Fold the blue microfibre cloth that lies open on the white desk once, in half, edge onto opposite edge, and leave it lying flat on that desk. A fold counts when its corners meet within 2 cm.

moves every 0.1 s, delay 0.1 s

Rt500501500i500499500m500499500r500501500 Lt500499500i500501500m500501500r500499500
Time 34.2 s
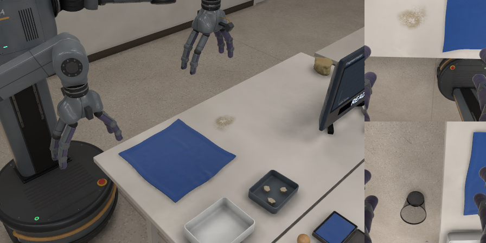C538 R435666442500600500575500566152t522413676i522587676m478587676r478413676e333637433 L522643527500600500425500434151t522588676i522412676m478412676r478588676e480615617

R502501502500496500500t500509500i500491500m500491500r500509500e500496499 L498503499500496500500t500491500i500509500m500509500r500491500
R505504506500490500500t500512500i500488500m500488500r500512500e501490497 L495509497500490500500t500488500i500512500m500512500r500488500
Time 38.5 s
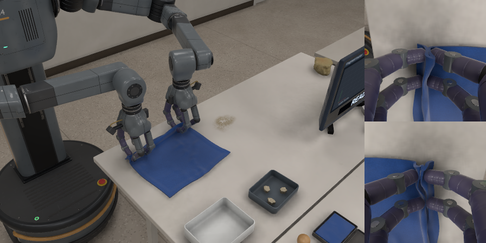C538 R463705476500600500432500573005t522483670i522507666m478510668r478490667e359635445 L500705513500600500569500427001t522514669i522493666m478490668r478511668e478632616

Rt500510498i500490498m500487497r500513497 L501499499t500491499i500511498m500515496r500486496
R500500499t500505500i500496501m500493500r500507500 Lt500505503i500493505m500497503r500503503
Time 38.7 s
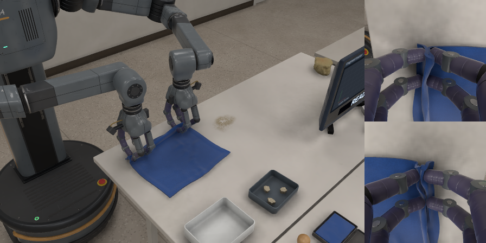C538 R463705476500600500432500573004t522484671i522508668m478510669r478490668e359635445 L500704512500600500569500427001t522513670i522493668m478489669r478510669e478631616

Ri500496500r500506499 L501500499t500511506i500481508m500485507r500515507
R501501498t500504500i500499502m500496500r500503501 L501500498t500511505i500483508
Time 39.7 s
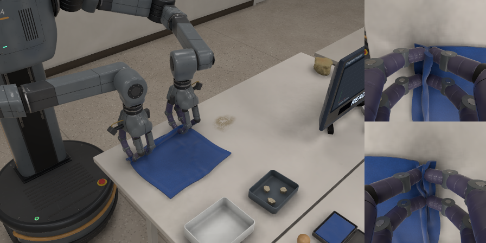C538 R464704475500600500432500573002t522487673i522508672m478510672r478492672e359635446 L501704511500600500569500427001t522512673i522492672m478490672r478511672e478632615

R501502499 L501500499
R501502499m500462477 L501500499
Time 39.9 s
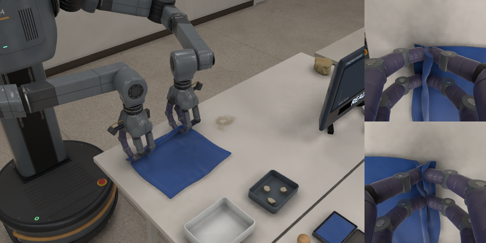C538 R464704475500600500432500573002t522487673i522508672m478510672r478492672e359635446 L501704511500600500569500427001t522512673i522492672m478490672r478510672e478632615

Rt500528485i500464477 L501501499
R500502499m500462476
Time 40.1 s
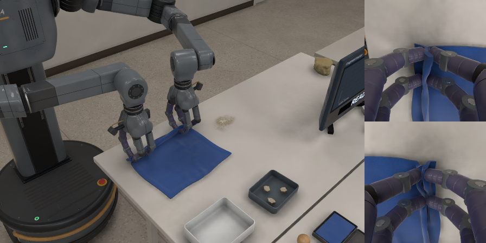C538 R464704475500600500432500573002t522487673i522508672m478510673r478492672e359635446 L501704511500600500569500427001t522512673i522492672m478490672r478510672e478632614

hold
hold
R501497499 L501496499
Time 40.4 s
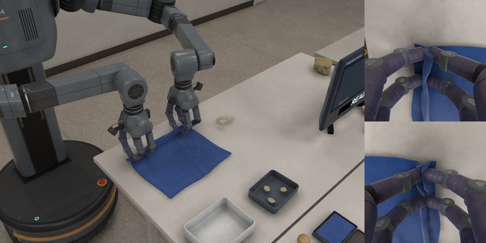C538 R464704475500600500432500573002t522487674i522508672m478510673r478492672e359635446 L501704511500600500569500427001t522512673i522492672m478490672r478510672e478632614

R502491497 L502490498
R505484494498500498500r500537476 L505484494498500499500
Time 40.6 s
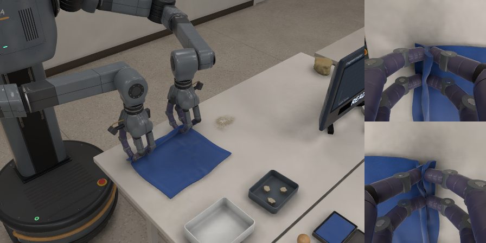C538 R464703475500600500432500573002t522487674i522508672m478510673r478492672e359635446 L502704511500600500569500427001t522512673i522492672m478490672r478510672e478632614

R510478490496500496500t500528484m500462476 L509480491496500496500
R515478484494500494500e505485498 L514479486494501494500
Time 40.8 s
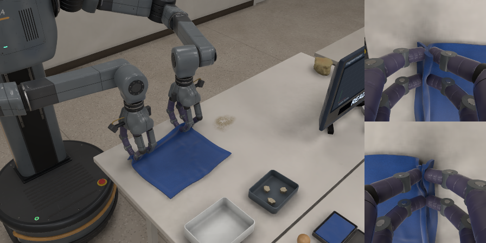C538 R466699473502600498432503573002t522487674i522508672m478509672r478492672e360633445 L503699509502600498569497427001t522512673i522492672m478490672r478511672e478631614

R519483480492500493500 L518483481492501493500
R522490477490500491500t500529484i500463477r500533478 L521492479490500491500
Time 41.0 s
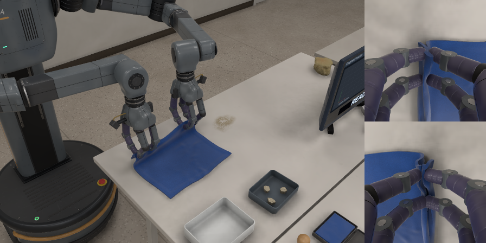C538 R470694469507600493432510573002t522487674i522508672m478506671r478495671e360630445 L507695505507599493568490427001t522512673i522492672m478490672r478511672e479630614

R522498477490500491500 L522498479490500490500r500462477
R519504480491500492500 L518502481491500492500
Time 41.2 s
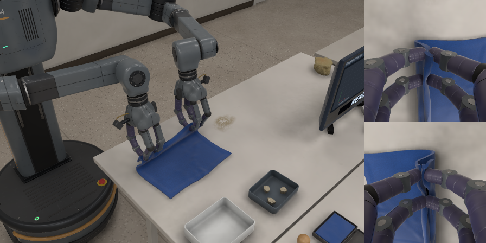C538 R475693463514598486433520572002t522487674i522508672m478506672r478495671e361628445 L512693500514598486567480428001t522512673i522493672m478490672r478511672e479630613

R515507484493500493500r500534477 L514505485493500494500m500537477
R508506491496500496500 L508504492496500496500
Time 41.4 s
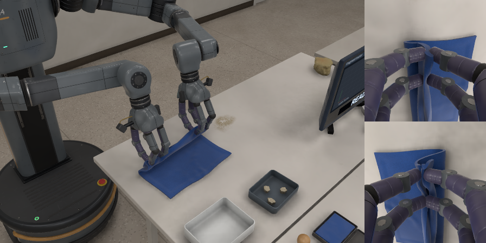C538 R480694459519596480434528570002t522486674i522507672m478506672r478494672e362628446 L516694496519596480566472430000t522513673i522493672m478490672r478511673e479631613

R502502497r500535477
L500500500
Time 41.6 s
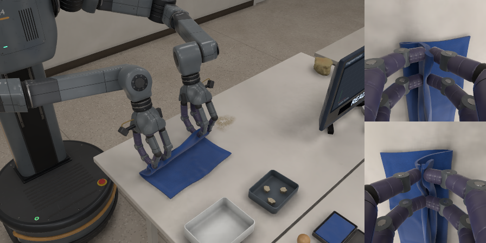C538 R481695458521595478435530570002t522486674i522507672m478506672r478494672e362629446 L518695495521595478565470430000t522513673i522493672m478490672r478511673e479631612

R499500500
hold
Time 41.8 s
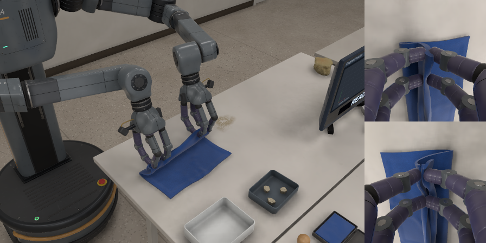C538 R481695458521595478435531569002t522486674i522507672m478506672r478494672e362629446 L518695495521595478565469430000t522513673i522493672m478490672r478511673e479631613

R500501499500500501500 L501501500500500501500
R503504496504500504500 L503503497504500504500
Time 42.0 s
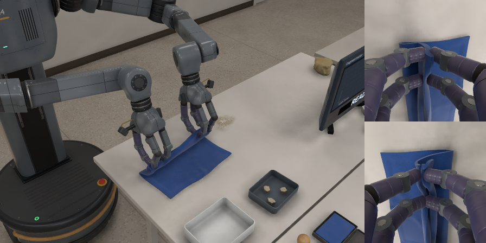C538 R481695458521595478435530569002t522486674i522507672m478506672r478494672e362629446 L518695495521595478565469430000t522513673i522493672m478490672r478511673e479631613

R506506493509500508500 L506506493509500508500
R508510490512500511500 L509510490512500511500
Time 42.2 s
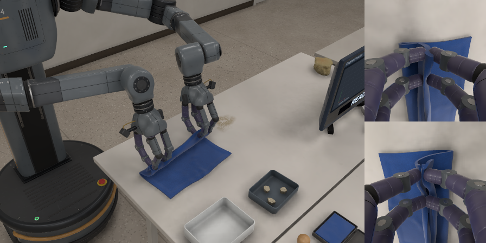C538 R482696457517597482434525571002t522486674i522507672m478506672r478494672e364629447 L518696494517597482566475429000t522513673i522493672m478490672r478511673e479632610

R509511490512500511500 L509511488513500511500
R508508492510500509500i500463476 L507508490510500508500
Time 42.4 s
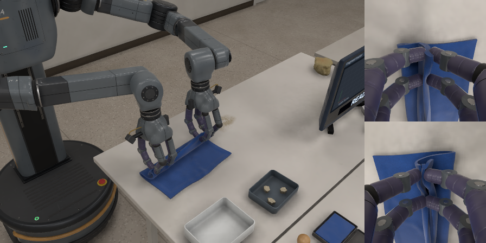C538 R483698455508599492432511572002t522487674i522508672m478506672r478494672e369628451 L520698492508599491568488427000t522512673i522493672m478490672r478510673e480635601

R505504495506500506500i500464477m500465477r500534477 L505504493507500505500m500537477r500463477
R502500498503500503500t500520489i500474485m500476486r500523486 L502502497504500503500t500482491i500525486m500527486r500473486
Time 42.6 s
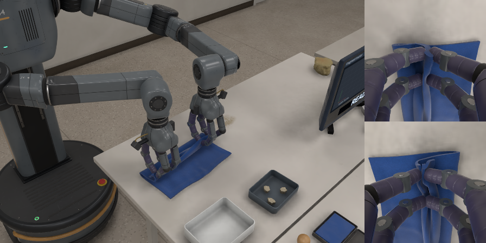C538 R485700453501600499432502573002t522487674i522508672m478506672r478494672e375628458 L522700490502600498568497427000t522512673i522493672m478490672r478510672e481636591

R501500498t500502498i500497498m500499499r500500499 L500500498t500499499i500502498m500504498r500496498
Rt500490502i500515503m500516504r500483504 L501499498t500511503i500484504m500487503r500513503
